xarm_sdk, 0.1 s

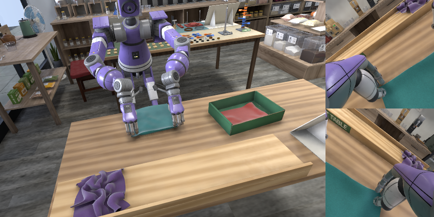R 730 -97 36, 1 0 -100, 100 0 1, 11, tips 15 35 124, 21 61 125, 4 61 125, -13 61 122. L 729 104 34, 1 0 -100, -100 0 -1, 11, tips 15 -35 124, 21 -60 125, 4 -61 125, -13 -60 122. Base. Camera 1483 -79 658, -81 14 -57, 22 97 -7
right.set_servo_cartesian([729.6, -96.8, 36.5, 179.5, -0.1, 90.1])
right.set_gripper_position(99)
right.move_thumb(15.4, 34.7, 124.1)
right.move_index(21.2, 60.9, 125.3)
right.move_middle(3.8, 60.8, 125.2)
right.move_ring(-12.6, 60.8, 121.7)
left.set_servo_cartesian([729.5, 103.5, 34.1, -179.5, 0.0, -89.8])
left.set_gripper_position(93)
left.move_thumb(15.1, -35.0, 124.0)
left.move_index(21.2, -60.1, 125.5)
left.move_middle(4.0, -60.8, 125.2)
left.move_ring(-12.6, -60.5, 121.9)
base.move(0.0, 0.0, 0.0)

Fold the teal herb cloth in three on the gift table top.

right.set_servo_cartesian([732.2, -98.4, 42.2, 177.7, 0.2, 90.1])
right.set_gripper_position(168)
right.move_thumb(15.4, 28.8, 124.0)
right.move_index(21.2, 65.1, 125.3)
right.move_middle(3.8, 64.7, 125.3)
right.move_ring(-12.6, 64.9, 121.7)
left.set_servo_cartesian([731.7, 103.5, 39.6, -178.1, 0.0, -89.8])
left.set_gripper_position(178)
left.move_thumb(15.0, -28.5, 124.5)
left.move_index(21.2, -65.8, 125.3)
left.move_middle(4.0, -65.7, 125.1)
left.move_ring(-12.6, -66.1, 121.8)
